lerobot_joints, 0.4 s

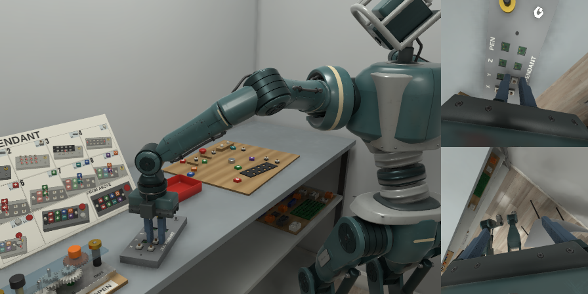R joints 74 52 -55 125 95 -114 71, 358 -212 205, 0 0 -100, 0 -100 0, 110. L joints 70 137 -117 74 -61 57 -100, -105 707 37, 0 0 -100, -41 -91 0, 20. Torso joints 380. Base. Camera -919 695 549, 93 -17 -33, -18 -98 0
{"right_j1.pos": 74.3, "right_j2.pos": 52.3, "right_j3.pos": -55.4, "right_j4.pos": 124.8, "right_j5.pos": 94.7, "right_j6.pos": -113.5, "right_j7.pos": 70.5, "right_grip.pos": 100, "left_j1.pos": 70.4, "left_j2.pos": 136.9, "left_j3.pos": -117.0, "left_j4.pos": 74.1, "left_j5.pos": -60.7, "left_j6.pos": 57.4, "left_j7.pos": -99.6, "left_grip.pos": 18, "t1.pos": 380.5, "forward.pos": 0.0, "left.pos": 0.0, "turn_left.pos": 0.0}

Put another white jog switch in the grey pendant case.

{"right_j1.pos": 74.3, "right_j2.pos": 52.3, "right_j3.pos": -55.4, "right_j4.pos": 124.8, "right_j5.pos": 94.7, "right_j6.pos": -113.5, "right_j7.pos": 70.5, "right_grip.pos": 100, "left_j1.pos": 67.5, "left_j2.pos": 138.1, "left_j3.pos": -113.8, "left_j4.pos": 75.9, "left_j5.pos": -60.0, "left_j6.pos": 58.8, "left_j7.pos": -98.9, "left_grip.pos": 18, "t1.pos": 380.5, "forward.pos": 0.0, "left.pos": 0.0, "turn_left.pos": 0.0}
